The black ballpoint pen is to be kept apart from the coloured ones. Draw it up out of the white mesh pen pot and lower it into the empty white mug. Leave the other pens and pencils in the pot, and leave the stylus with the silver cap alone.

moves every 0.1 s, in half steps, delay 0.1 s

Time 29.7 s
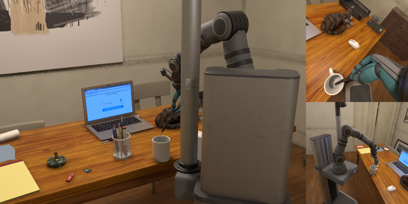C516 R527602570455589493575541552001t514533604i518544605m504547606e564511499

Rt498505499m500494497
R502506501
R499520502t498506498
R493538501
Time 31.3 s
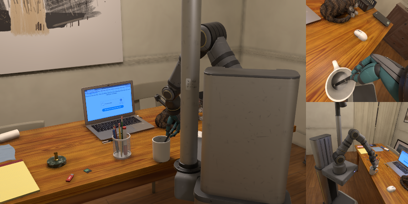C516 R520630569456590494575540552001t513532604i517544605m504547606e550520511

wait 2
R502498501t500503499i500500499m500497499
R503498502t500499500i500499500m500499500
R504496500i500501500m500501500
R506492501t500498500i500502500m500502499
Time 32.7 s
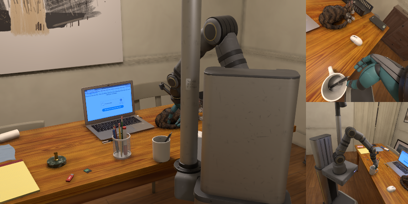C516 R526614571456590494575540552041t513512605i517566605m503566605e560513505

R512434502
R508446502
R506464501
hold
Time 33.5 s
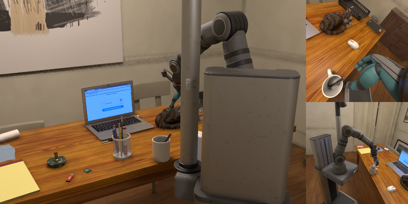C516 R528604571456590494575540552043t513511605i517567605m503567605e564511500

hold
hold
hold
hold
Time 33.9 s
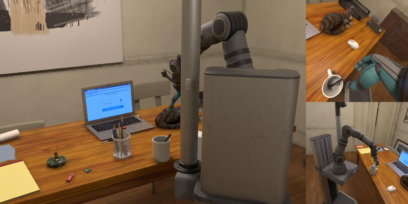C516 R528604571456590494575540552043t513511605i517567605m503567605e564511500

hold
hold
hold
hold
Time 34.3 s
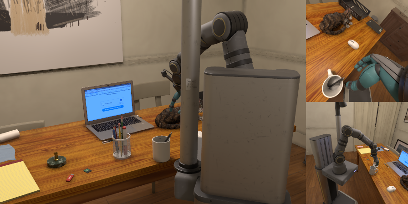C516 R528604571456590494575540552043t513511605i517567605m503567605e564511500

done
